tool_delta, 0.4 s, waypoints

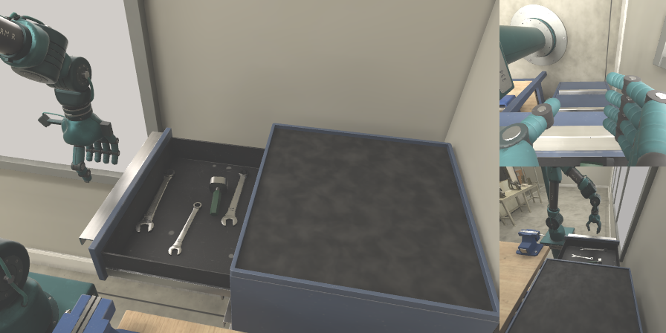R -378 640 800, 0 100 -1, 19 0 98, 56, tips 0 -38 145, 35 35 147, 12 36 146, -12 35 147, -35 35 147. Camera 746, 0 63 78, 100 -1 0

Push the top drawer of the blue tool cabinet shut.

R469496540499500500501t500500500i500499500m500500500r500500500l500499500
